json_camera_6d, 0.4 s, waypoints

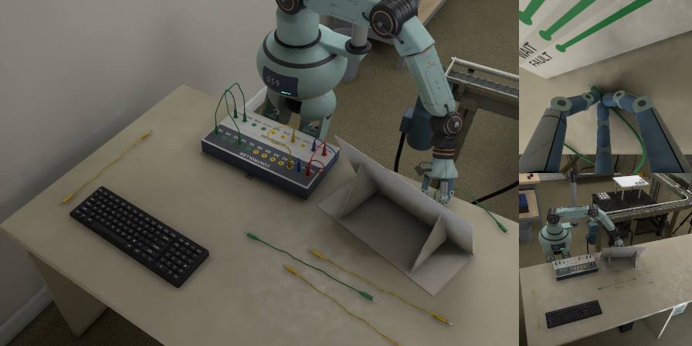R 538 101 1480, -4 98 19, 6 -19 98, 6, tips 0 -18 147, 8 -1 141, -6 -1 141. Base. Camera 1147, 0 -70 -71
{"arm": {"position": [0.538, 0.101, 1.480], "rotation": [-0.998, -0.049, 0.048, 0.056, -0.192, 0.980], "gripper": 0.006, "thumb": [0.000, -0.018, 0.147], "index": [0.008, -0.001, 0.141], "middle": [-0.006, -0.001, 0.141]}, "base": [0.000, 0.000, 0.000]}

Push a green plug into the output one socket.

{"arm": {"position": [0.538, 0.101, 1.480], "rotation": [-0.998, -0.049, 0.048, 0.056, -0.192, 0.980], "gripper": 0.033, "thumb": [0.000, -0.021, 0.146], "index": [0.021, 0.013, 0.147], "middle": [-0.021, 0.014, 0.147]}, "base": [0.000, 0.000, 0.000]}
